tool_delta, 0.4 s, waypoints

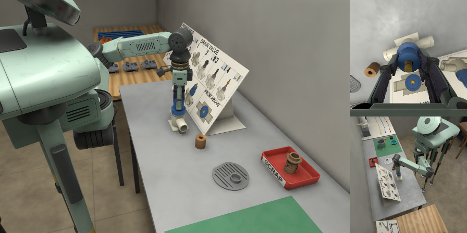R 24 497 829, 0 100 0, 1 0 100, 40. Base. Camera 611, 1 56 83, 100 -2 0

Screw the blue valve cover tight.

R500500500500500500513 B500500500
